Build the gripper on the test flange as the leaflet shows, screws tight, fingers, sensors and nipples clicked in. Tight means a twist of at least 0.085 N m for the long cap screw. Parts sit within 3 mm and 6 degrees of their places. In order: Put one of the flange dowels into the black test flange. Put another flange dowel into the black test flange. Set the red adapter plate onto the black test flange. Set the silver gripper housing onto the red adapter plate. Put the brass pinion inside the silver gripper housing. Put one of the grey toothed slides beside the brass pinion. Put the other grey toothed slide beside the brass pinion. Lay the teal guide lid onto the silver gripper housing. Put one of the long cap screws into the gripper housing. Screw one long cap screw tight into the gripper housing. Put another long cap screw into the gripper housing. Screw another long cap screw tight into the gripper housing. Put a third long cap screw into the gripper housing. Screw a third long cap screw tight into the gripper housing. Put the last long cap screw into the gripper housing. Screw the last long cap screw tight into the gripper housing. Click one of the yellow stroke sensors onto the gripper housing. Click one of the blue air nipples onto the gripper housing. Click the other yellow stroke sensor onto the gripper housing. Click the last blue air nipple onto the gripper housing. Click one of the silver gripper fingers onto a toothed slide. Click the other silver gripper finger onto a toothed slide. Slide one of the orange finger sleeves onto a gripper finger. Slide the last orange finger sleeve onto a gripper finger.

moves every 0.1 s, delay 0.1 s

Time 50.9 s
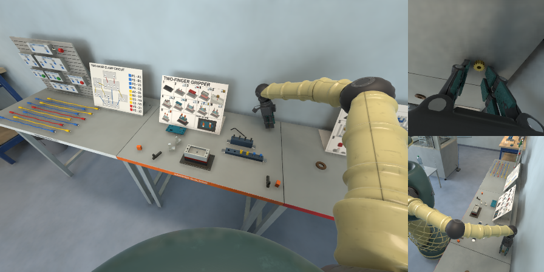C545 R605669445539590482542500591037e615563353 E494545

R500499499500500500472
hold
hold
R499500500
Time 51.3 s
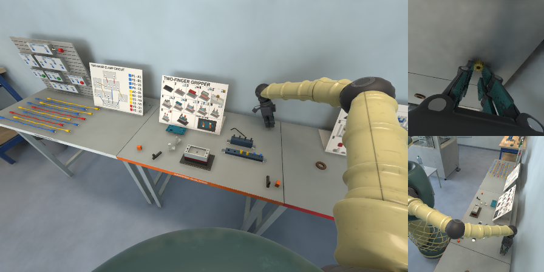C545 R605668445539590482542500591019e615563353 E494545

hold
hold
hold
R500496500
R499491499
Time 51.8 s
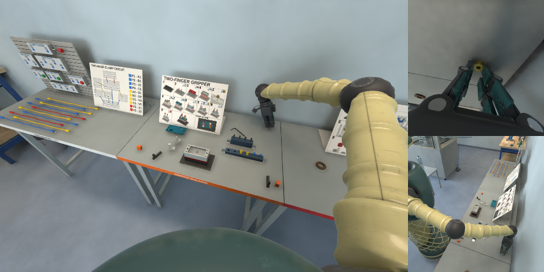C545 R605669445539590482542500591019e615563353 E494545

R495485497500499500500
R490481494500496500500
R479480489500492500500
R468481483500487500500
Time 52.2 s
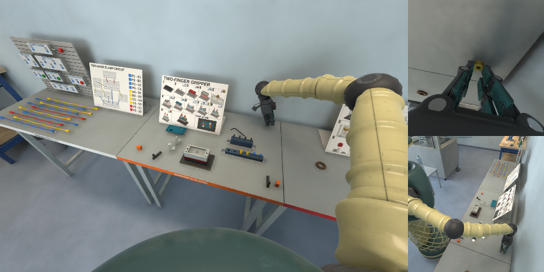C545 R603663444540590483539500592019e617559351 E494545

R461483478500483500500
R457485476499482500500e506484493
R455487475499482500500
R454489475499481500500
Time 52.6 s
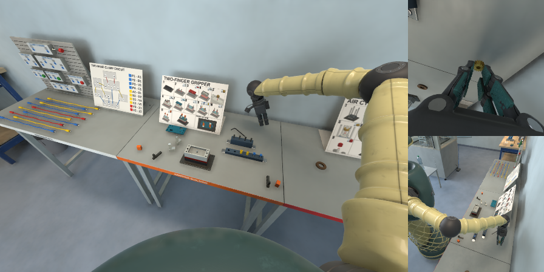C545 R587656435543590494516499599019e620551348 E494545

R453490474499481500500
R453489474499481500500
R454490474499481500500
R454492474500481501500
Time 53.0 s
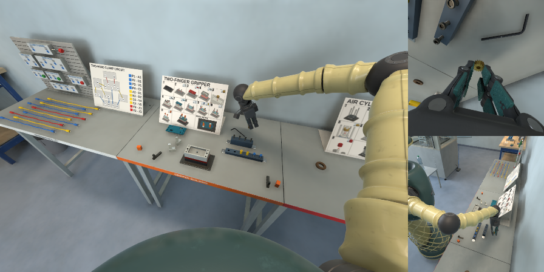C545 R566651424543590506486500599019e618544347 E494545

R453493475500480501500e491493503
R453494475499480500500
R453495474499481500500
R453495474499481500500
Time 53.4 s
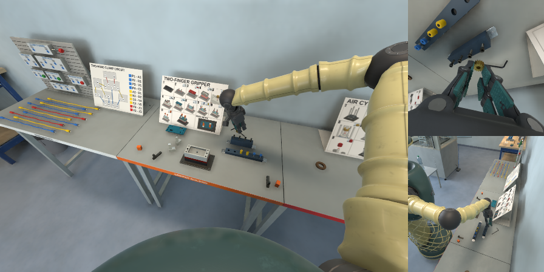C545 R543648412539590520454500589019e611538349 E494545

R453496474499480500500
R453497474500480501500e482494507
R453498474500481501500e481497508
R453498474499480500500e477497509
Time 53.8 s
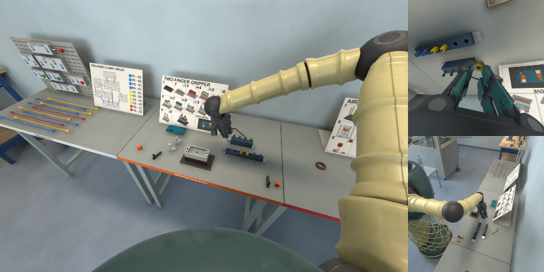C545 R522646401531590530429500571019e602535353 E494545

R453499474499480500500e475496509
R453499474500481500500e475495509
R455501475500482501500e473498509
R460503477500483501500e475499508
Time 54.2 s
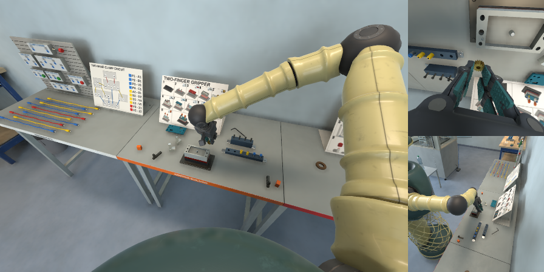C545 R504645391522590537413501550019e593533356 E494545

R470503483499487500500e481502507
R481502490499492500500e488501504
R492502496500496501500
R498500499
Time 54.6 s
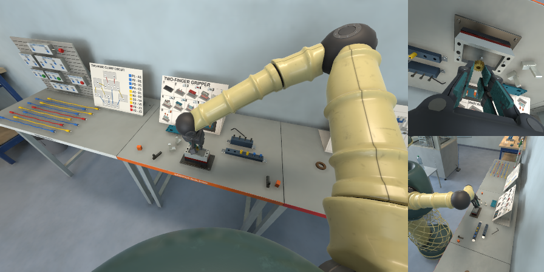C545 R489647383514590540405501531019e584533359 E494545

hold
hold
R500500500
hold
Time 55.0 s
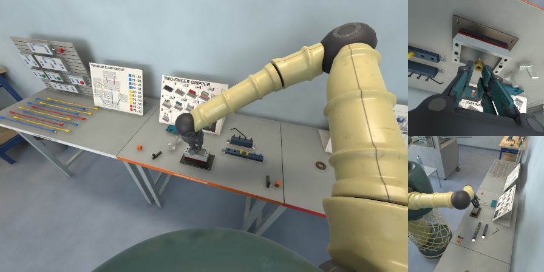C545 R489647383513590541405500530019e584533359 E494545

R501500500
hold
R500500500
hold
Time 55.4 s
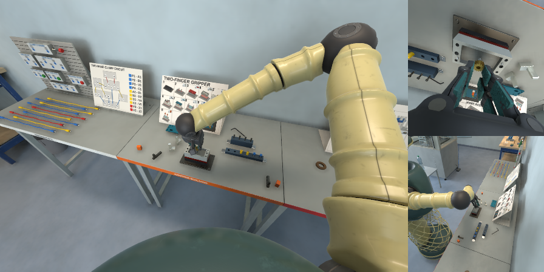C545 R490647383513590541405501530019e585533359 E494545

hold
R500501500
R500503500500500499500
R499505500
R499506500
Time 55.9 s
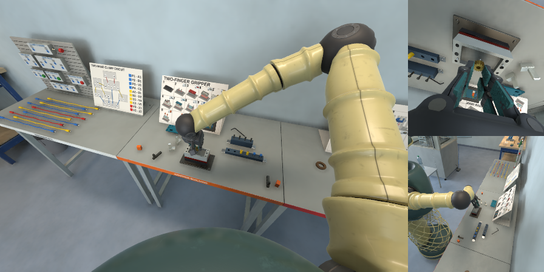C545 R490648383514590541405501530019e584534360 E494545

R500507500
R500508499
R499508499
R499508500
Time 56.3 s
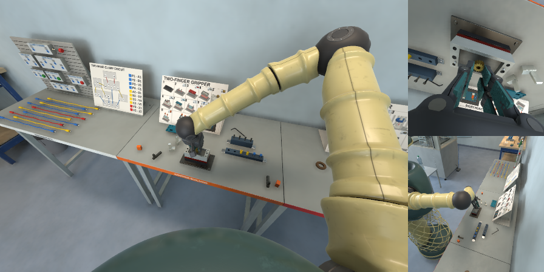C545 R489652383514590541405501530019e582535361 E494545

R500505500
R501503499
hold
R500501500
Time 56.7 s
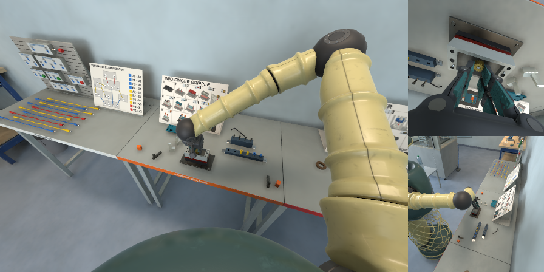C545 R490653383514590541405501530019e582536361 E494545

hold
hold
R500501500500500500514
R500501500500500500510
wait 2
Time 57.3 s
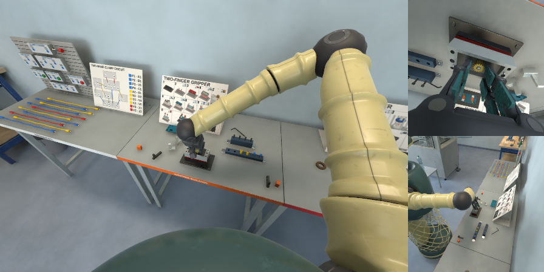C545 R490653383514590540405501530033e582536361 E494545

R500498500
R500495500
R498489500
R496484500500501500500e501493498
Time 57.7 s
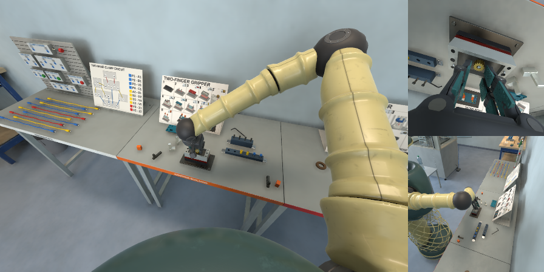C545 R490653383514590540405501530029e583536361 E494545

R489483500498502500500e496496500
R477486502495504502500e487497502
R464492504492506503500e476502506
R454498506490507504500e468511510
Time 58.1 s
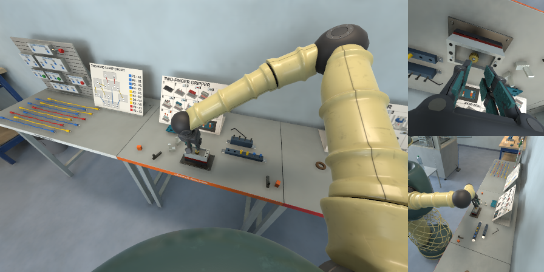C545 R484646384514592537406501533029e580534361 E494545

R449503506489508505504e465518512
R448506506489509505500e464522512
R448510506490508506500e465525511
R449513506491508506500e466529510
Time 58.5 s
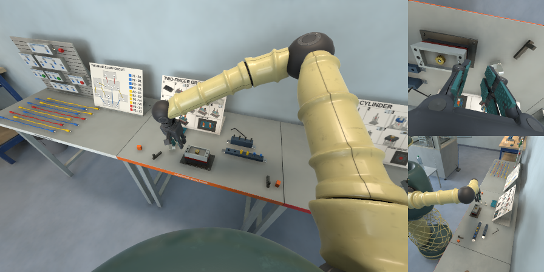C545 R460647387511598518411502546033e561543367 E494545

R451514505491508506500
R454516505491508507500
R463514505493506506503
R475510503496504504503
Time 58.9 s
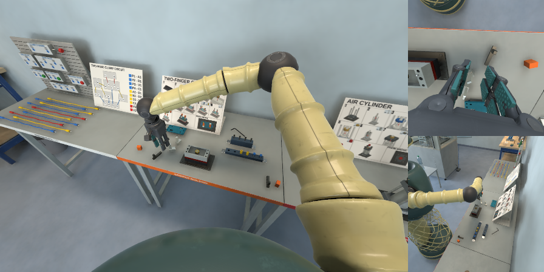C545 R439654390503600503417501556033e547556370 E494545

R487506501498503503503
R495503500500501502496
hold
hold
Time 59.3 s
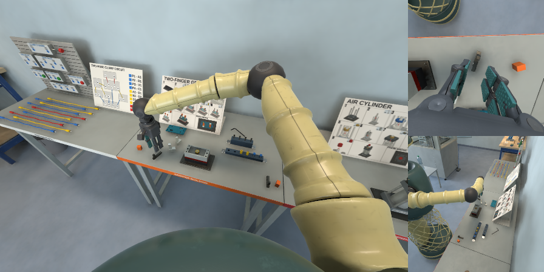C545 R434656390500600500419500559036e545558370 E494545

R500499500500500500506
hold
R500500500
hold
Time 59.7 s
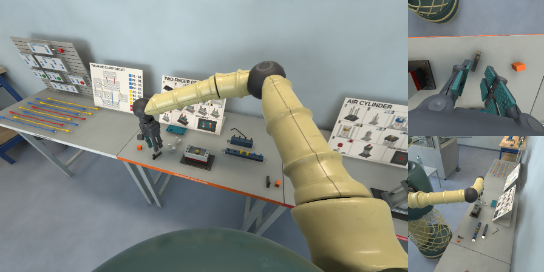C545 R434656390500600500419500559032e545558370 E494545

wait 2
R500504498500500500497
R499509496500500500492
R498515494501500499500
R498519494501501499500
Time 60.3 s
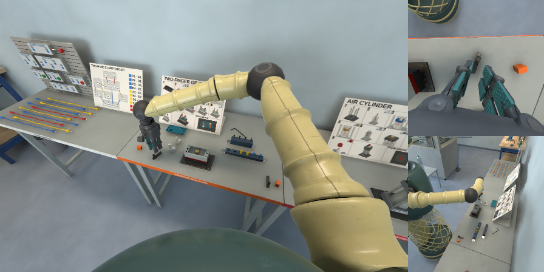C545 R433660389501600500419500559024e544560370 E494545

R499519495
R500516498
R500511499
R500506499
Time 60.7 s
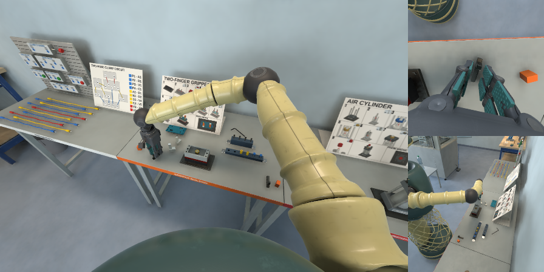C545 R433667388501600501420501560024e542563371 E494545

hold
R500500500
R500500500500500500476
R500500500
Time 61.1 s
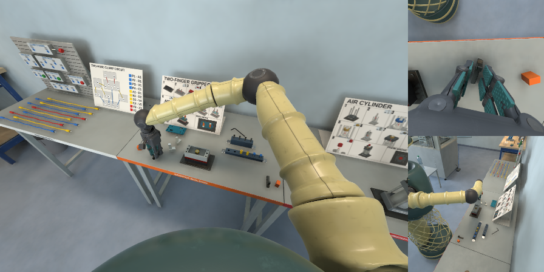C545 R433667388501600501420500560024e542564371 E494545

hold
hold
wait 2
R500496500
R500492500
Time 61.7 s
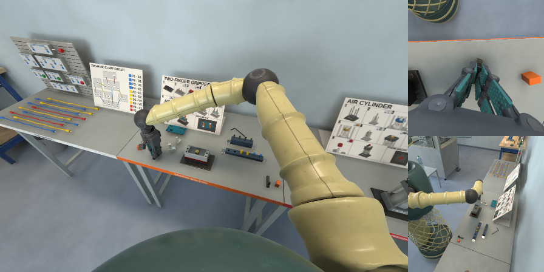C545 R433667388501600501420501560009e542564371 E494545

R503486499500502500500
R508481498500505500500
R518477496500512500500
R529476495500520500500
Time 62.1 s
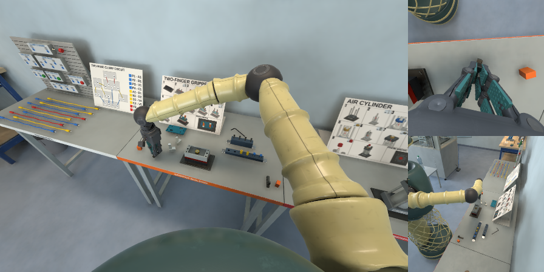C545 R436661387501600501423500564009e547558370 E494545

R538476494499526500500
R543477493499530500500
R545478492499532500500
R545479491499532499500
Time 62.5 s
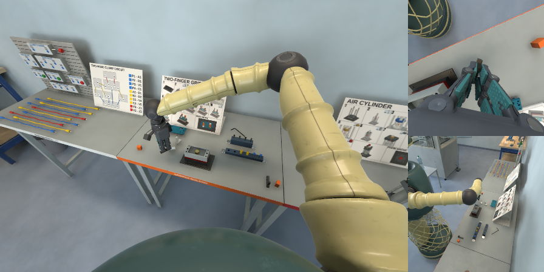C545 R450652384500600501450499587009e560550368 E494545

R546483491499532499500
R546488492500532499500
R544495493500531500500e540491488
R539501493500528500500
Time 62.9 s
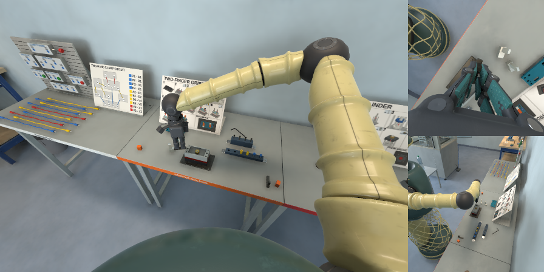C545 R473644380501600501503499600009e584540362 E494545

R529504495499520499500
R518503496499513499500
R508502498
hold
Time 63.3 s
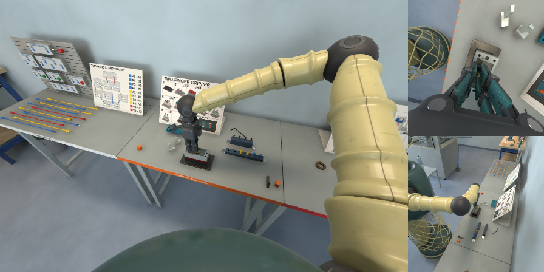C545 R484645378501600500530500595009e592539359 E494545

R500500500500500500500
hold
hold
R500501500
R500503500500501500500
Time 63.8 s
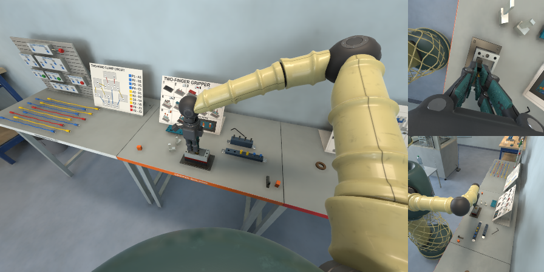C545 R484646378501600500530500595009e592540359 E494545

R500505500
R500506500
R500507500
R500507500
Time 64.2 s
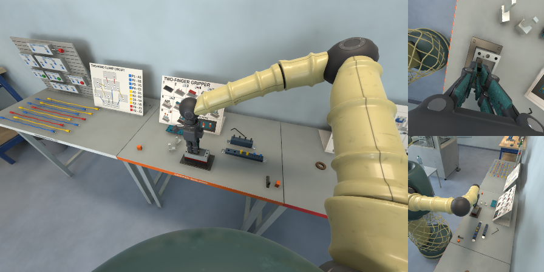C545 R485649378501600500531500595009e591541360 E494545

R500507500
R500507500
R500506500
R500504500
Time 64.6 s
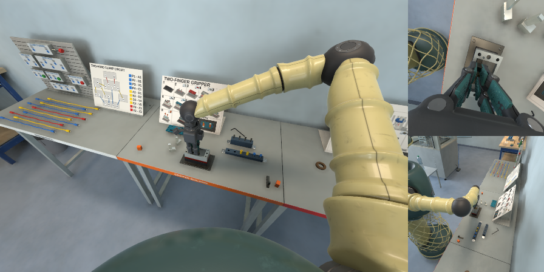C545 R485651378501600500531500595009e591542360 E494545

hold
hold
hold
hold
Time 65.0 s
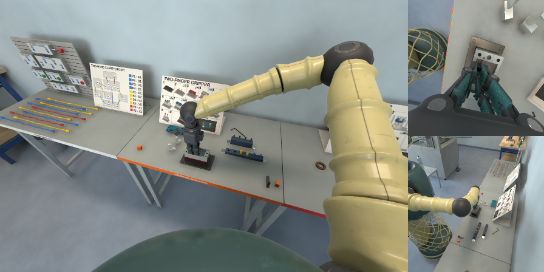C545 R485652378501600500531500595009e591543360 E494545

R499500499499500500514
R499500499499500500509
R500499500
hold
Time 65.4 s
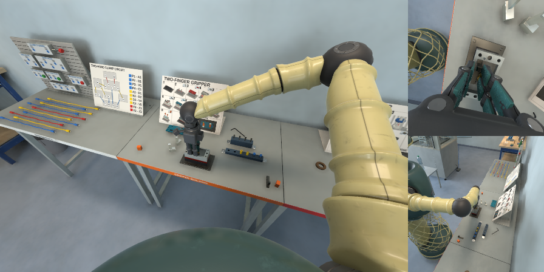C545 R485652378501600499531501595018e591543360 E494545

R500498500
R500495500
R500489500
R500482499
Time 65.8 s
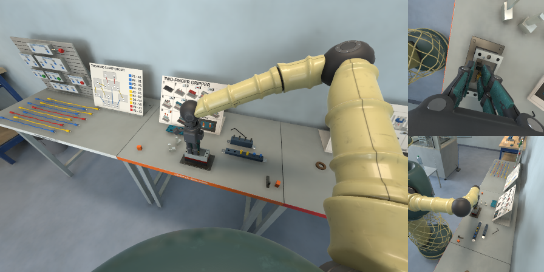C545 R485651378501600499531501595018e591542360 E494545

R504479497500503500500
R514480493500508500500
R526485487500513500500
R539491481500520500500e539493480
